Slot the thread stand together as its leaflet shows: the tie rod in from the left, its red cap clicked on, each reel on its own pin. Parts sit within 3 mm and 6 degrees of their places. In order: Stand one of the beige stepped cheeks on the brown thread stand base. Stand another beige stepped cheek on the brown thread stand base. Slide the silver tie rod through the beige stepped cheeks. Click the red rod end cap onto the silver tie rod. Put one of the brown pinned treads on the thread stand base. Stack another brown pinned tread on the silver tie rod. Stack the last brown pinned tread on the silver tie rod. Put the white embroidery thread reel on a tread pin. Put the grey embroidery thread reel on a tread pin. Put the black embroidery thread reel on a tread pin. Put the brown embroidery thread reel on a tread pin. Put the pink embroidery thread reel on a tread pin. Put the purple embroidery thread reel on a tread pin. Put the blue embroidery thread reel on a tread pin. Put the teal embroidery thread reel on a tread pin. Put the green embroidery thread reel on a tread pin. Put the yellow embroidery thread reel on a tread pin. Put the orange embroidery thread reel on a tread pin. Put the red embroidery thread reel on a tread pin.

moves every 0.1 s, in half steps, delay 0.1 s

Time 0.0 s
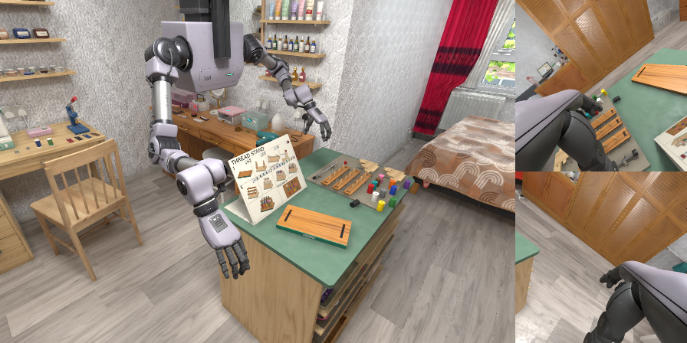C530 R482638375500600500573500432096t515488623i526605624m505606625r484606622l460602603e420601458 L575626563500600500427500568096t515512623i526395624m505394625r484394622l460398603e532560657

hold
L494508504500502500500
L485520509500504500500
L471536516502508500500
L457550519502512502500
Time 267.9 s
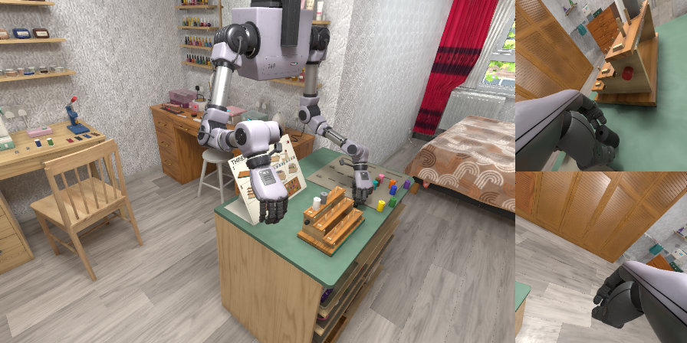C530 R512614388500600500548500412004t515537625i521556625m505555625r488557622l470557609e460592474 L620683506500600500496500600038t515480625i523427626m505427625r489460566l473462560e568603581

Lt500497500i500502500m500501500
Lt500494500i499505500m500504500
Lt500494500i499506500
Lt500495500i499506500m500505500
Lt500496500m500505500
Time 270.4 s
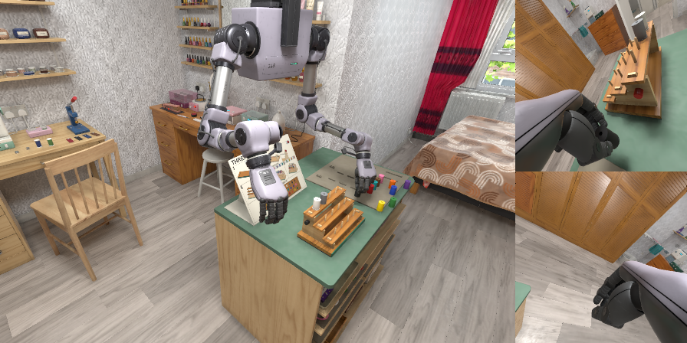C530 R512614388500600500548500412004t515537625i521556625m505555625r488557622l470557609e460592474 L620667506500600501495499600022t515472624i522435625m505435625r489459561l473462554e565603585

L501420520506488500500
L501412522504486500500t501495499m500501499
L502414524504486500500t501494499i500504499r500500499
L504416524504484500500r500499499
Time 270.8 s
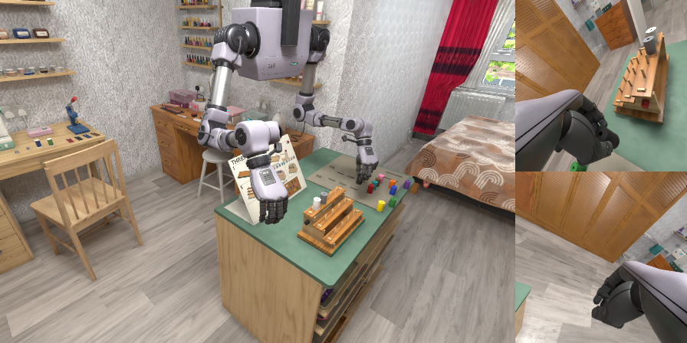C530 R512614388500600500548500412004t515537625i521556625m505555625r488557622l470557609e460592474 L620650510501600503486497599022t515472624i522435625m505435625r489459561l473462554e561603589

L503426522504484500500m500502499r500499498l500499499
L503446518504488500500
L503466512502492500500l500499499
Lt501495499m500501500
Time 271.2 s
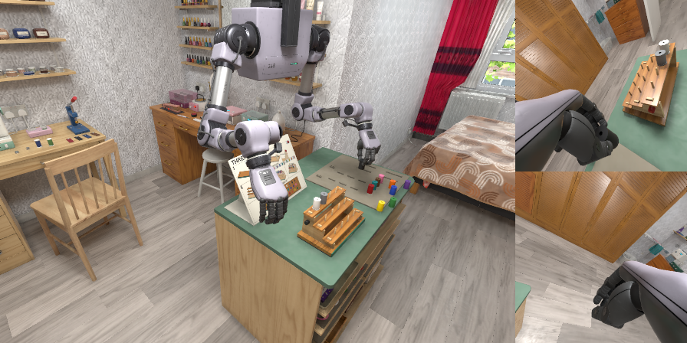C530 R512614388500600500548500412004t515537625i521556625m505555625r488557622l470557609e460592474 L621635515501600506475495597021t515471624i522435625m505435624r488458559l473461554e560602591

L500498500t501496499
Li500503499r500500501l500501501
hold
Lt500496499i500503500
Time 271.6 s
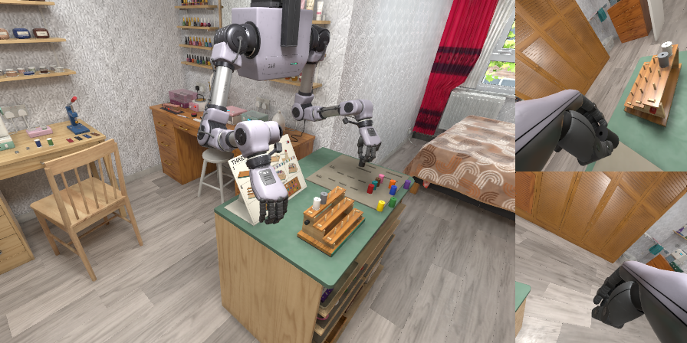C530 R512614388500600500548500412004t515537625i521556625m505555625r488557622l470557609e460592474 L621633515501600506474495596022t516472624i522435625m505435624r488458559l472461554e560602591

Lt500495499 B500500499
Li500504499 B499499493
Lt500496499 B497498481
Li500503499 B494498466
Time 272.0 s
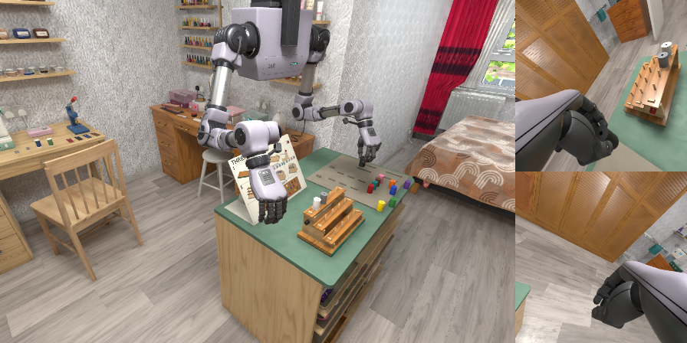C530 R511614388500600500548500412004t515537625i521556625m505555625r488557622l470557609e459592475 L621633515501600506474495597022t515471624i522435626m505435625r488458560l473461554e561602590

Lr500501501 B492497453
Lt501496499 B491496443
B490496435
B489496429
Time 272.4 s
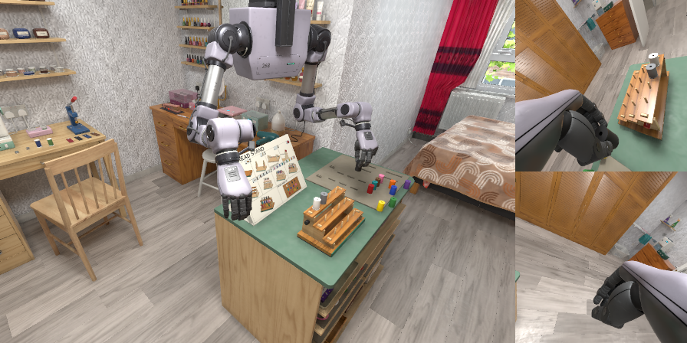C530 R486614392500600500536500407004t515537625i521556625m505555625r488557622l470557609e446592485 L611633503502600506487494599022t515472624i522435625m505435625r488459560l473461554e562602586

B488496428
Lt500495499 B488495429
Lr500500499 B489495433
B491496441
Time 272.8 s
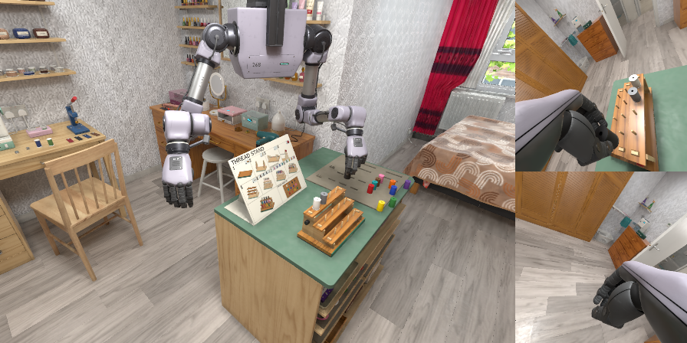C530 R447614405500600500515500401004t515537625i521556625m505555625r488557622l470557609e428592504 L593633486503600506509494599022t515472624i522435625m505435625r489459560l473461554e563602578

B493497452
B494498464
B496499479
hold
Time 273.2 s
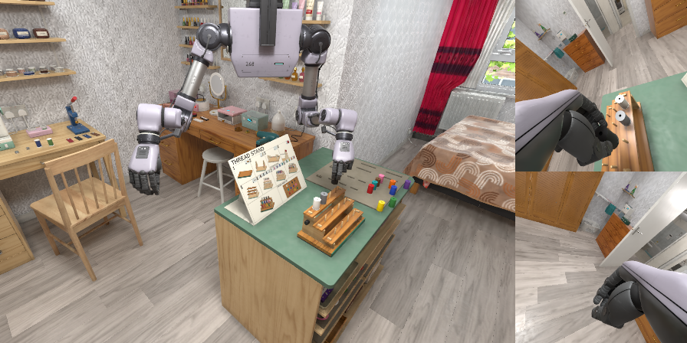C530 R421614419500600500500500400004t515537625i521556625m505555625r488557622l470557609e418592520 L579633477504600505524494597022t515472624i522435625m505435625r488459560l473461554e562602572

hold
hold
hold
hold
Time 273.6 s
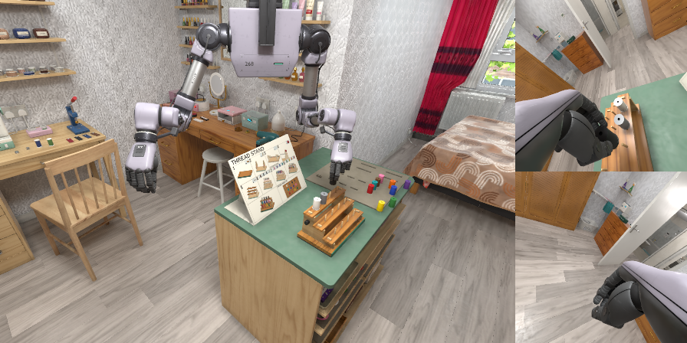C530 R420614420500600500498500400004t515537625i521556625m505555625r488557622l470557609e418592521 L578633477504600505525494597022t515472624i522435625m505435625r488459560l473461554e563602572

L500504502498494502500
L498508502496486502500
L496514504494478502500
L496520504492474503500
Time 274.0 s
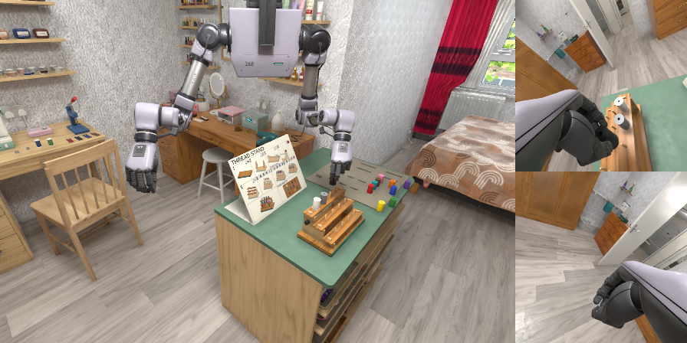C530 R420614420500600500498500400004t515537625i521556625m505555625r488557622l470557609e418592521 L578634477502600504520496598022t515472624i522435625m505435625r488459560l473461554e561602573

L498530504494480502500
L500536502
L500524500500498500500
hold
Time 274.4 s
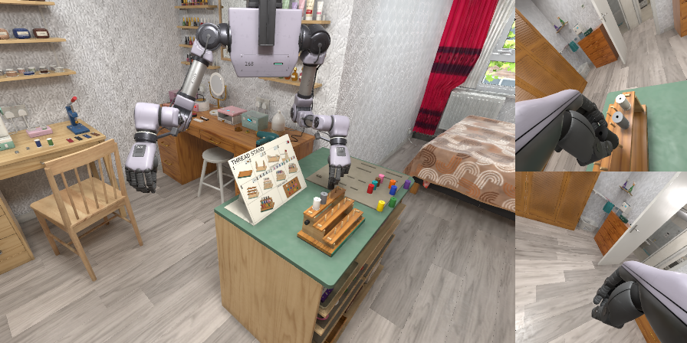C530 R420614420500600500498500400004t515537625i521556625m505555625r488557622l470557609e418592521 L577640478500600500507500600022t515472624i522435625m505435625r488459560l473461554e557601577

hold
hold
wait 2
L502508500498500504500
L504516500498500506500
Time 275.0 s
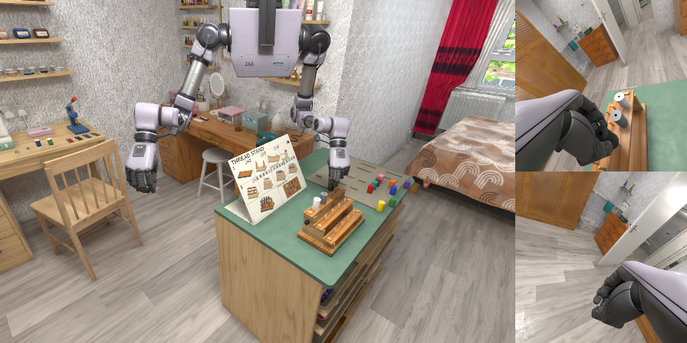C530 R420614420500600500498500400004t515537625i521556625m505555625r488557622l470557609e418592521 L577641478500600500507500600022t515472624i522435625m505435625r488459560l473461554e556601578

L504520500
L500518498
hold
hold
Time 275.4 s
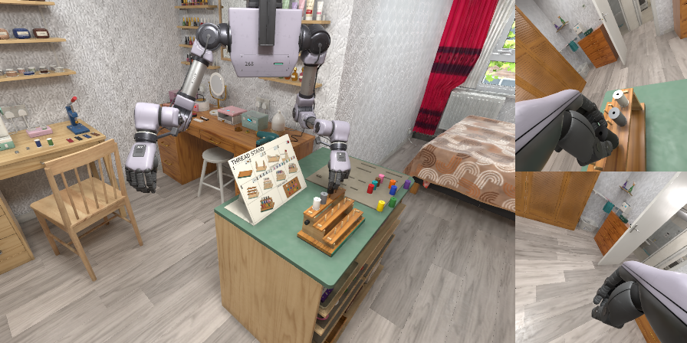C530 R420614420500600500498500400004t515537625i521556625m505555625r488557622l470557609e418592521 L577645477498600500507500600022t515472624i522435625m505435625r488459560l473461554e559601578

L500500500
hold
L500502500
L500510500
L500520500t502496499
